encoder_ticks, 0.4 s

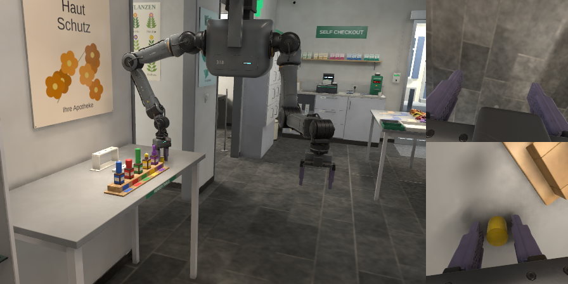R joints 5 77 -97 109 2 -31 -147, 37 -407 901, 0 0 -100, 85 -53 0, 40. L joints 11 4 22 87 -1 -98 -22, 465 420 1026, 0 0 -100, 0 -100 0, 94. Torso joints 695. Base. Camera 1745 386 1473, -93 -27 -24, -29 96 3
2109,2929,946,3289,2068,1690,372,40,2168,2096,2299,3040,2037,927,1803,94,695,0,0,2048

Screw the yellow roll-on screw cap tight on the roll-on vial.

2109,2928,946,3289,2068,1690,373,0,2168,2096,2299,3040,2037,927,1803,94,695,0,0,2048
